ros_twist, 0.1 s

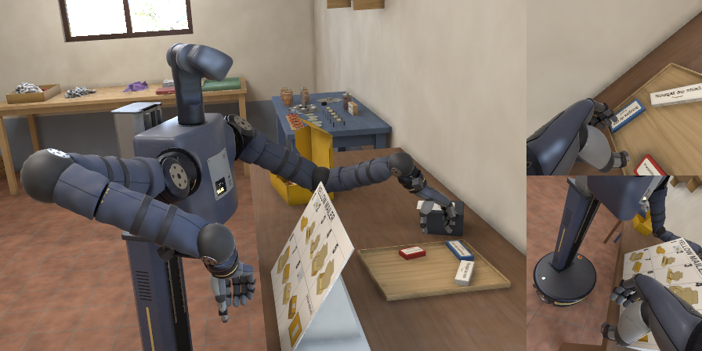R 271 -359 915, 0 0 -100, -17 99 -1, 42, tips 15 18 124, 21 75 126, 4 75 125, -12 75 121, -28 78 109. L 670 256 859, 0 -2 -100, -94 -34 1, 54, tips 15 -12 124, 21 -81 126, 4 -82 125, -12 -82 122, -28 -84 109. Base. Camera 691 -1257 1517, -32 90 -31, 95 32 -6

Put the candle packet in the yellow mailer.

right_twist: {linear: {x: 0.000, y: 0.000, z: 0.000}, angular: {x: 0.00, y: 0.00, z: 0.00}}
right_gripper: {position: 0.042}
right_thumb: {thumb_x: 0.000, thumb_y: 0.000, thumb_z: 0.000}
right_index: {index_x: 0.000, index_y: 0.000, index_z: 0.000}
right_middle: {middle_x: 0.000, middle_y: 0.000, middle_z: 0.000}
right_ring: {ring_x: 0.000, ring_y: 0.000, ring_z: 0.000}
right_little: {little_x: 0.000, little_y: 0.000, little_z: 0.000}
left_twist: {linear: {x: 0.204, y: 0.008, z: -0.054}, angular: {x: 0.12, y: -0.03, z: 0.08}}
left_gripper: {position: 0.054}
left_thumb: {thumb_x: 0.000, thumb_y: 0.000, thumb_z: 0.000}
left_index: {index_x: 0.000, index_y: 0.000, index_z: 0.000}
left_middle: {middle_x: 0.000, middle_y: 0.000, middle_z: 0.000}
left_ring: {ring_x: 0.000, ring_y: 0.000, ring_z: 0.000}
left_little: {little_x: 0.000, little_y: 0.000, little_z: 0.000}
cmd_vel: {linear: {x: 0.000, y: 0.000}, angular: {z: 0.00}}
